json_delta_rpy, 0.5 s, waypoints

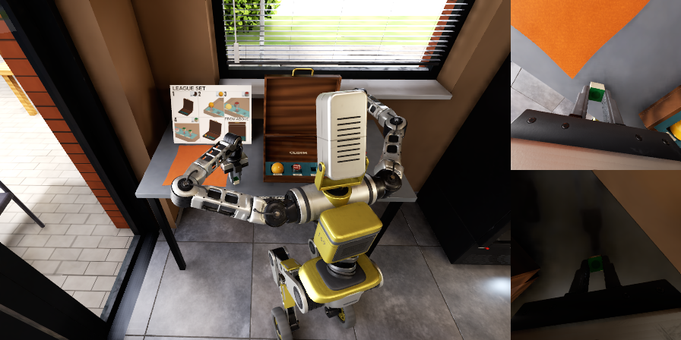R 607 -374 38, 23 21 -95, 67 -74 0, 24. L 356 284 37, 0 0 -100, 19 -98 0, 24. Base. Camera -440 428 860, 69 -21 -69, -29 -96 -1

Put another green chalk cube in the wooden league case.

{"right": {"position": {"x": -80.8, "y": -19.4, "z": 46.5}, "rotation": {"roll": -0.2, "pitch": -0.3, "yaw": 0.5}, "grip": 0.13}, "left": {"position": {"x": -9.9, "y": -70.9, "z": 68.2}, "rotation": {"roll": 0.2, "pitch": 0.0, "yaw": -5.7}, "grip": 0.00}}
